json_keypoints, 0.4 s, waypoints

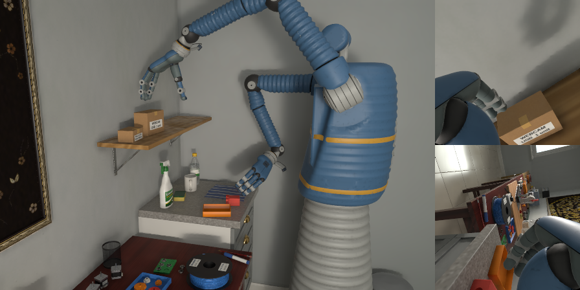R 496 -179 966, 72 13 -68, -12 99 6, 83, tips 26 20 198, 37 129 199, 7 130 199, -22 130 194. L 824 144 1512, 0 0 -100, -100 0 0, 154, tips 26 17 196, 37 -167 198, 7 -168 200, -22 -169 194. Camera 128 1709 1637, 26 -94 -21, -96 -27 0
{"right": {"points": [409.9, -194.5, 1048.6, 502.3, -230.7, 963.6, 489.9, -128.3, 969.4], "thumb": [26.3, 20.4, 197.7], "index": [37.1, 129.5, 199.2], "middle": [6.9, 129.7, 199.4], "ring": [-21.9, 130.0, 193.9]}, "left": {"points": [824.6, 144.0, 1631.9, 737.7, 144.1, 1512.0, 911.3, 144.2, 1511.7], "thumb": [26.4, 17.3, 196.4], "index": [37.1, -167.1, 198.5], "middle": [7.1, -167.7, 199.6], "ring": [-22.1, -168.5, 193.7]}}

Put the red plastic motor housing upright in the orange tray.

{"right": {"points": [401.8, -204.0, 1027.1, 503.2, -232.7, 949.9, 479.5, -132.4, 950.2], "index": [37.0, 129.6, 199.2], "middle": [6.9, 129.1, 199.4], "ring": [-21.9, 130.1, 193.9]}, "left": {"points": [824.7, 144.0, 1631.9, 737.6, 144.3, 1512.1, 911.2, 144.3, 1511.7]}}
